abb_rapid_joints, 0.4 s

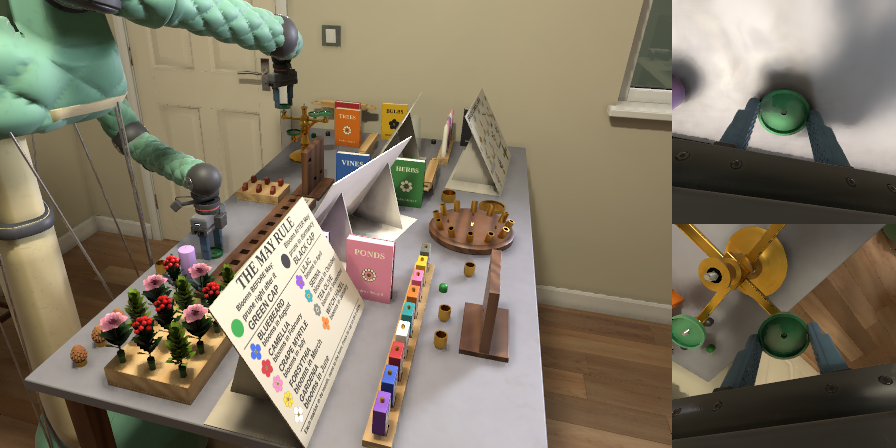R joints 72 -4 -91 49 -105 78 -34, 895 218 213, 0 0 -100, -100 0 0, 52. L joints 23 4 -92 102 23 -96 35, 265 -254 16, 0 0 -100, 86 50 0, 54. Torso joints 935. Base. Camera -334 -1381 750, 61 64 -47, 73 -69 0
T_ROB_R: MoveAbsJ [71.9,-4.4,-91.2,49.5,-104.5,78.3,-34.5], vmax, fine, tool0;
T_ROB_R: g_MoveTo 52.3;
T_ROB_L: MoveAbsJ [23.3,4.2,-92.0,101.7,22.9,-96.1,34.8], vmax, fine, tool0;
T_ROB_L: g_MoveTo 54.2;
Set_torso [935.1];
Set_base [0.0,0.0,0.0];

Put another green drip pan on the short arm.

T_ROB_R: MoveAbsJ [71.3,-4.8,-91.4,48.3,-104.7,77.7,-35.1], vmax, fine, tool0;
T_ROB_R: g_MoveTo 44.3;
T_ROB_L: g_MoveTo 45.0;
